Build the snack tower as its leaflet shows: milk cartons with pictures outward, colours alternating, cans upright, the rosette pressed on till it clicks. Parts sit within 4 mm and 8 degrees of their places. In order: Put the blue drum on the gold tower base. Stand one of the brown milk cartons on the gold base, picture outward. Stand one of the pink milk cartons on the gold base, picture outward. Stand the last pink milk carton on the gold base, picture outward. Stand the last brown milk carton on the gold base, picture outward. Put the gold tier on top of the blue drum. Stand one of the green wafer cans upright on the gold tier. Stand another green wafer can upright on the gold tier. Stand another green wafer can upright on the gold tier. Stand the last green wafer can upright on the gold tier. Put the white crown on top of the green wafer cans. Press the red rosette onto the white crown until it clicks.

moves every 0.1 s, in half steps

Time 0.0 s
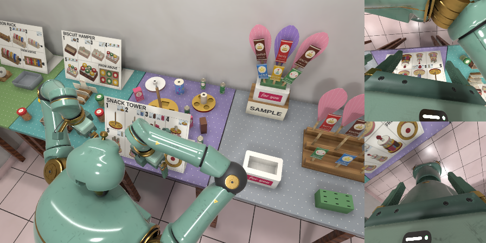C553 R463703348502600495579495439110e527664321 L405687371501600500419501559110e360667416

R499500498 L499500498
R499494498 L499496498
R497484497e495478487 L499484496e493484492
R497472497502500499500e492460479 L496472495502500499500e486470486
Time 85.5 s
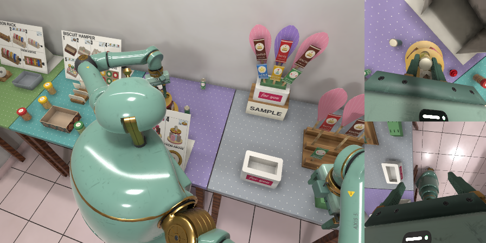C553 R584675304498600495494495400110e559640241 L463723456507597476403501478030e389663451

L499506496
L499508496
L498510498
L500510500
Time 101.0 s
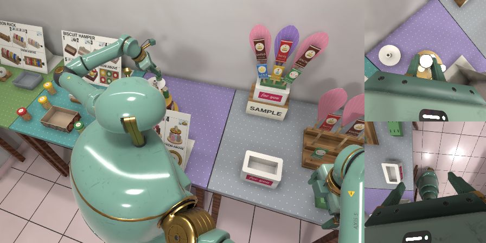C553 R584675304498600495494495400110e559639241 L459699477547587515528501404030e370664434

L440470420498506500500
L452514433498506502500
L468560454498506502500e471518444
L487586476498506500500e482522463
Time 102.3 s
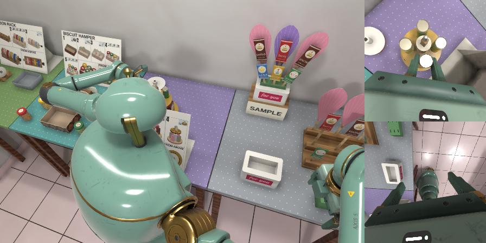C553 R584675304498600495494495400110e559640241 L450723462548587511523500403030e360669418

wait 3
L498502500
L496506499500502500500
L496508499
L498510498
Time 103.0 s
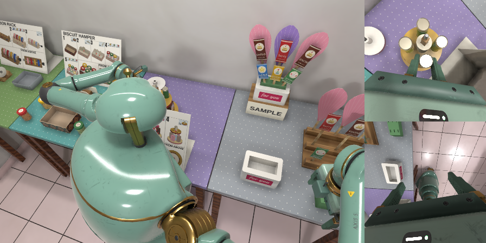C553 R584675304498600495494495400110e559640241 L449724462548587511522500402030e360669418

L498510498
L498508500
L498510502
L500510500
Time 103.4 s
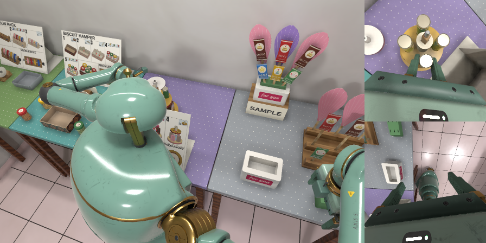C553 R584675304498600495494495400110e559640241 L449727462548587511522500402030e360669418

L500508500
hold
hold
L500500500500500500515
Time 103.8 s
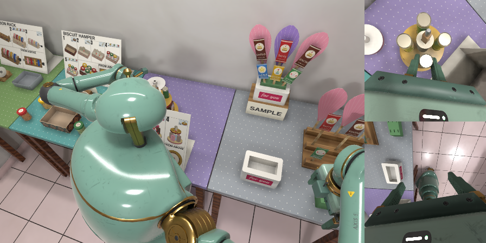C553 R584675304498600495494495400110e559640241 L449728462548587511522500402030e360670418

L500500500500500500511
hold
hold
hold
hold
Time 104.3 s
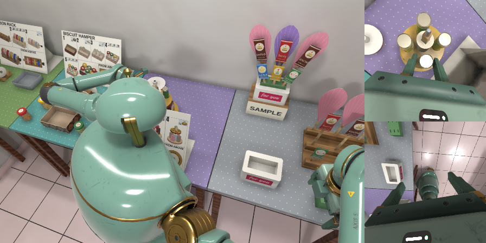C553 R584675304498600495494495400110e559640241 L449728462548587511522500402041e360670418

L498476498e497504494
L498454498
L498444500
L497446508500500502500
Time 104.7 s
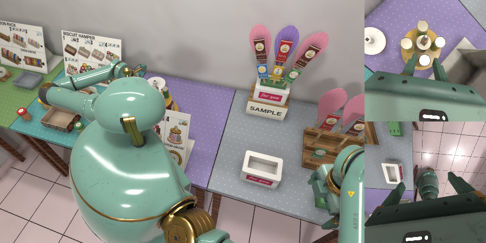C553 R584675304498600495494495400110e559639241 L448719462548587511522501402041e360669417

L489464535499500508500
L482490562496502512504e521486543
L479514582496502518500e531484558
L480532592497502522500e543482570
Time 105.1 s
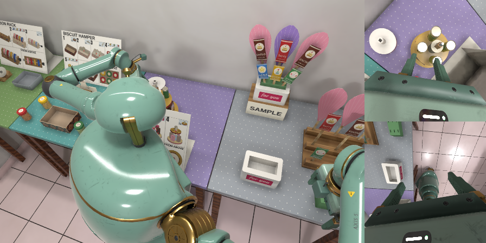C553 R584675304498600495494495400110e559639241 L445716474540591509521500402045e364665426

L482540596497502526500e553484575
L482542596496502528500e559488574
L487540599496502528500e571492576
L493540600496502528503
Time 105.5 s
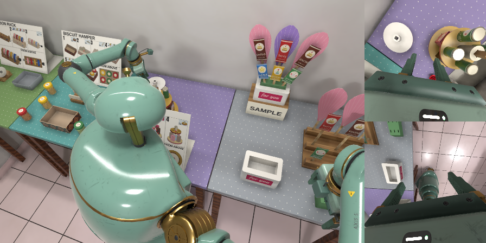C553 R584675304498600495494495400110e559639241 L442725496522598504519500402045e377662442

L502538597497502526500
L506536594499502524496
L508534582499502522500
L507532571500502518500
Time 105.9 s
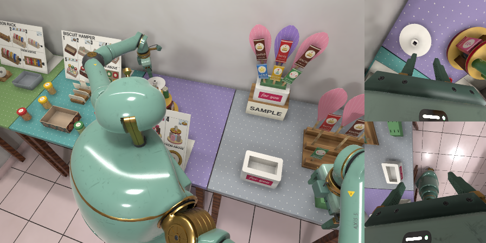C553 R584675304498600495494495400110e559639241 L443734516504600500517499401044e399664457

L504530551
L500526530503500506500
L498516514
hold
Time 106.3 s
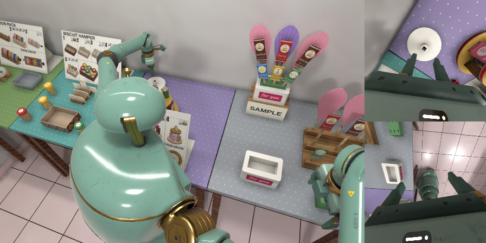C553 R584675304498600495494495400110e559639241 L443739523499600500517500401044e410666461

hold
hold
hold
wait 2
L500514502
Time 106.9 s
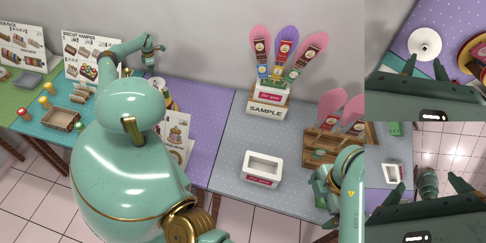C553 R584675304498600495494495400110e559639241 L443739524499600501517501401044e410666461

L499532504
L502544502
L502552502
L500552502
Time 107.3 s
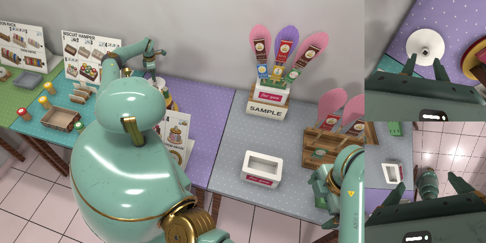C553 R584675304498600495494495400110e559639241 L443749524498600500517501401044e414670461

L500550500
L500544498
L500536498
L500526500
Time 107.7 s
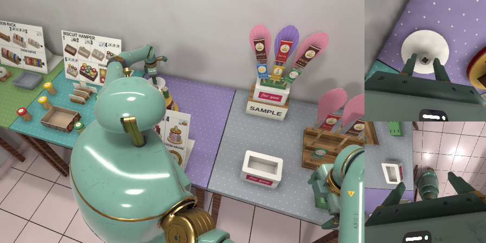C553 R584675304498600495494495400110e559639241 L444759524499600501517501401044e418675461

L498516500
hold
hold
hold
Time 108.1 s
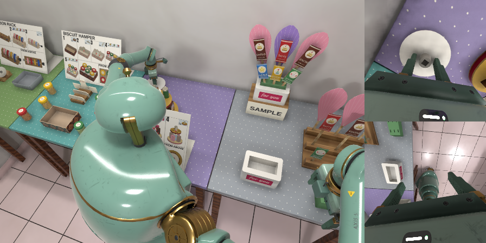C553 R584675304498600495494495400110e559639241 L443761524499600501517501401044e419676461

L500500500500500500473
hold
hold
hold
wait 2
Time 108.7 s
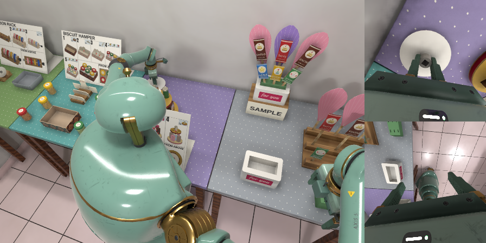C553 R584675304498600495494495400110e559639241 L444761524499600501517501401026e419677461

L502476498
L504448497
L509422489
L517408478
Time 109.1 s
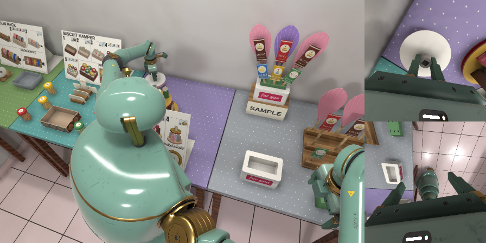C553 R584675304498600495494495400110e559639241 L445748523499600501517501401026e414671461

L518402466498502500500
L517404458
L517406446498502500500
L516410438
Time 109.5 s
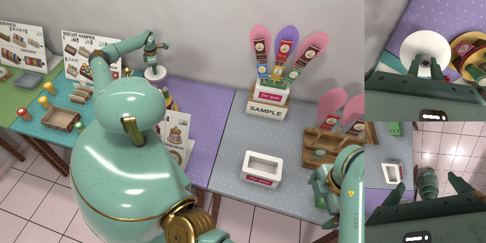C553 R584675304497600495494495400110e559639241 L450727512499600501515502401026e402663458

L515416427
L516428421498502502500
L517432415
L517434411498502500500
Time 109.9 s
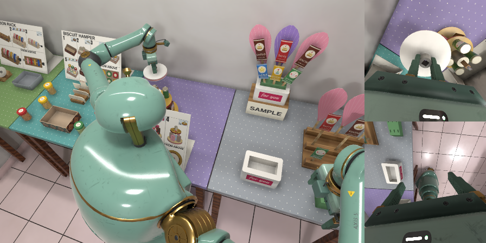C553 R584675304497600495494495400110e559639241 L453711495499600502514502401026e393661454

L515438411498502500500
L515442411
L515454411498502502500
L513470415
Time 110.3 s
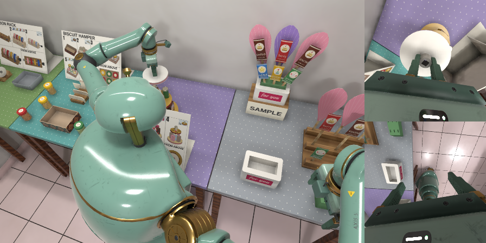C553 R584675304498600495494495400110e559639241 L456701478499600502513502401026e389660452

L509498431496502499500
L504520452
L499524476
L499518492
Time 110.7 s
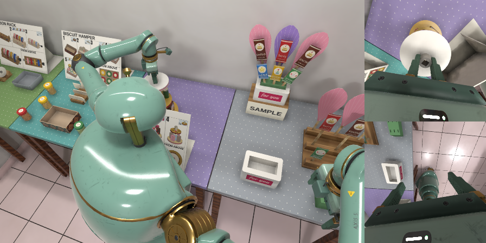C553 R584675304498600495494495400110e559639241 L457703467499600501512501401026e387661450

L500508498
Le502506502
hold
L500500500
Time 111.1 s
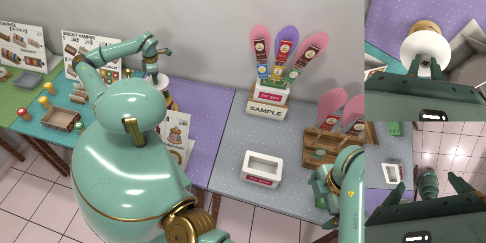C553 R584675304498600495494495400110e559640241 L457704467499600501512501401026e387661450

hold
hold
hold
L498508500500498500500
L496518498
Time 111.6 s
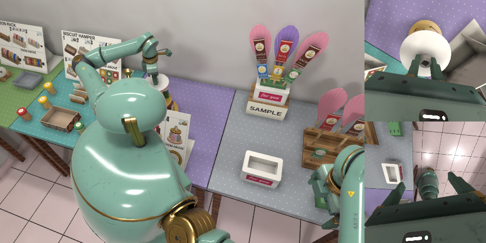C553 R584675304498600495494495400110e559640241 L457705467499600501513501401026e387661450

L498520498
L500520498
L500520498
L498522500
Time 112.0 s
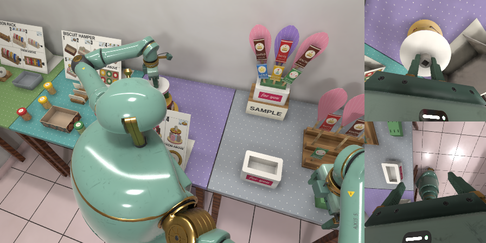C553 R584675304498600495494495400110e559640241 L457710467499600501513501401026e386662450

L498532500
L498538500
L498534500
L498526500
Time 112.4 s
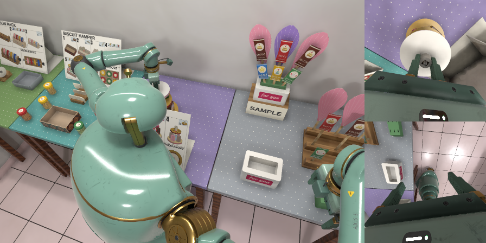C553 R584675304498600495494495400110e559640241 L457718467499600500513501401026e386662449

hold
L500502500
hold
hold
L500500498502500502514
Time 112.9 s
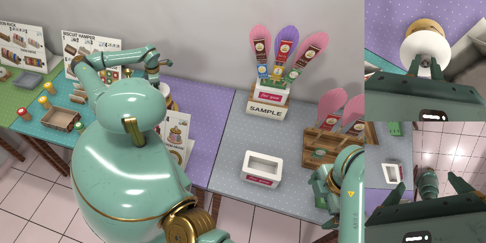C553 R584675304498600495494495400110e559640241 L457719467499600501513501401026e386662449

L500500498500500502510
L498498500500500500500
hold
hold
hold
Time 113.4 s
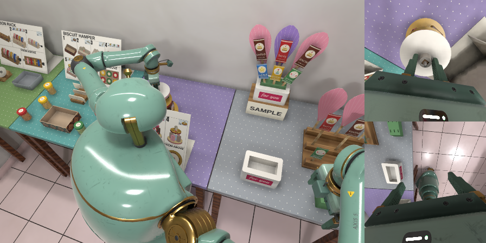C553 R584675304498600495494495400110e559640241 L457719467498600501513501401036e386662449

L500476500
L496452499500502500506
L480446497500510498500
L462458499499522496504
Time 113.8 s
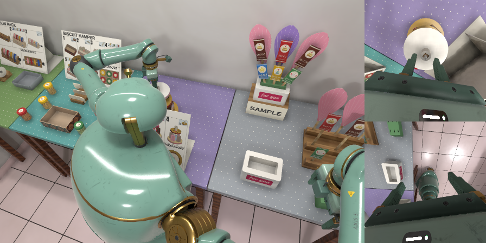C553 R585675304497600495494495400110e559640241 L455711467499600501510502400042e384662448

L443492501499538492500e445508455
L429524501499552490507e431512437
L429542501497560490500e438508436
L436550500495562489507e449502441
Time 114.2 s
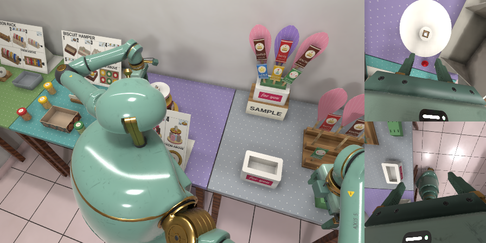C553 R584675304498600495494495400110e559640241 L441714467507600499473501404052e371663436

L439552500494564487500e466500453
L439552500493564489500e471496460
L436554500491564491500e479492471
L438554498491562491500e486494480
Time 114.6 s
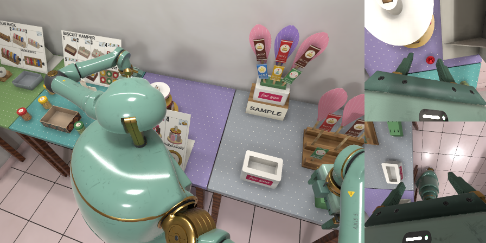C553 R584675304498600495494495400110e559640241 L428726466512599488431500428059e365662427

L442552495493554493500e492492487
L444548493493544495504e495494491
L457538490494530497500
L471526490498518500500
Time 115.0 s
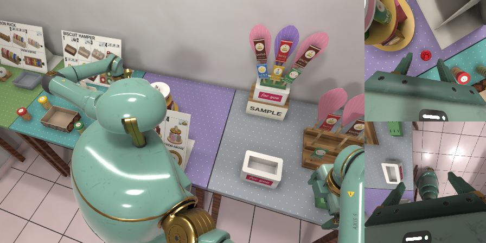C553 R584675304498600495494495400110e559640241 L416737464512597479411501455063e363662425

L487512492500508500497
hold
L498500500
hold
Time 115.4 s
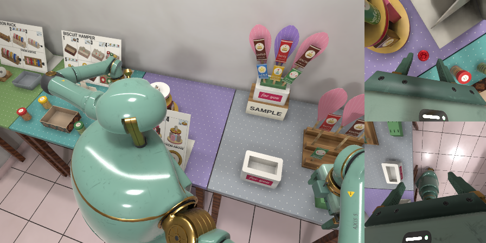C553 R584675304498600495494495400110e559640241 L414738463511597478409501458060e363661424

hold
hold
hold
L500516502
L499536504
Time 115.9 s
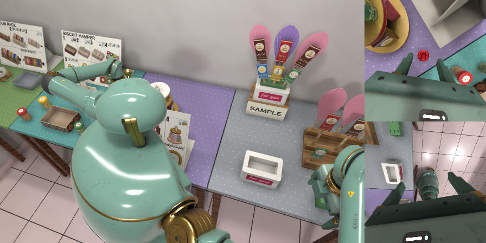C553 R584675304498600495494495400110e559640241 L414741463511597478409501458060e363662425

L499548506
L497552506e510520515
L496554501e508518513
L496554501e512514518
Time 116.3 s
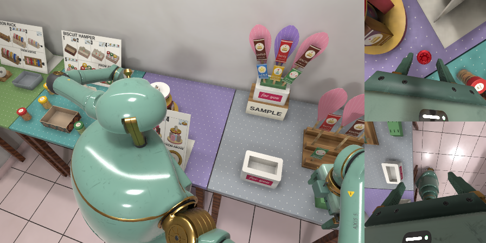C553 R584675304498600495494495400110e559640241 L413753464511597478409501458060e366665428

L498548502e512518516
L500540502
L500526500
L500516500
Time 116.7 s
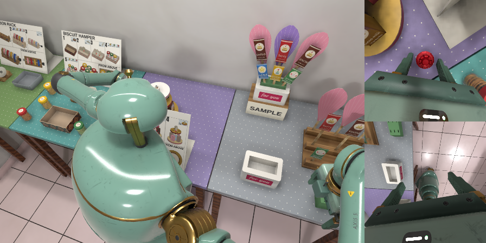C553 R584675304498600495494495400110e559640241 L413761465511597478409501458060e368668431

hold
hold
hold
L500500498500500500473
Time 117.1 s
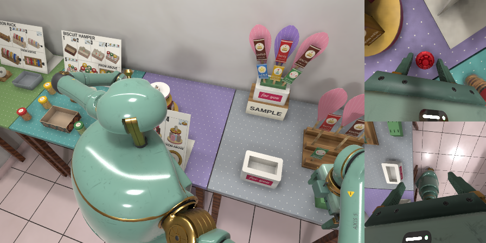C553 R584675304498600495494495400110e559640241 L413762465511597478409501458059e368668432

hold
hold
hold
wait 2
L500470498
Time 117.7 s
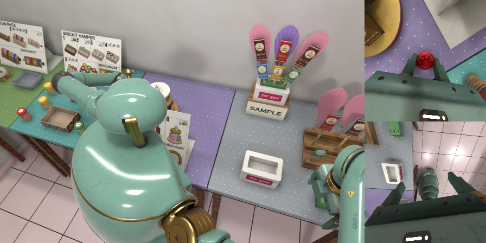C553 R584675304498600495494495400110e559640241 L413761464511597478409501458041e368668432

L504438497
L513412494e483478478
L521394495e486478480
L533388496498502500500e495480491
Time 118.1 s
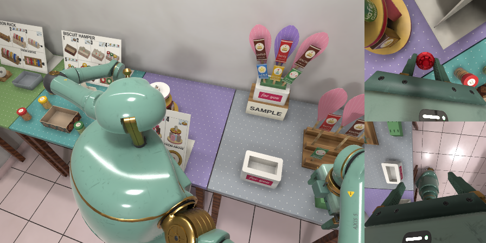C553 R584675304498600495494495400110e559640241 L416744464511597479409501458041e364663427

L545392498e503482504
L559394499498502500500e515482522
L573400499e525488538
L589412501500502500500e540498553
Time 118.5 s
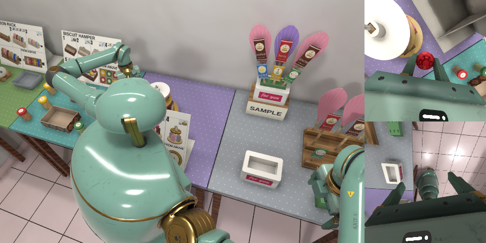C553 R584675304498600495494495400110e559640241 L428720464511597478409501459041e367660430

L596426506500504500500e550502563
L600436507
L596444504
L581458500
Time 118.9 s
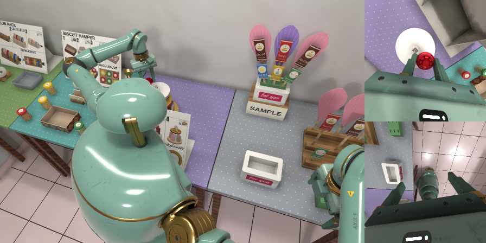C553 R584675304498600495494495400110e559640241 L452705465510597478408500461041e380660444

L563474498
L535494496
L510508499
hold
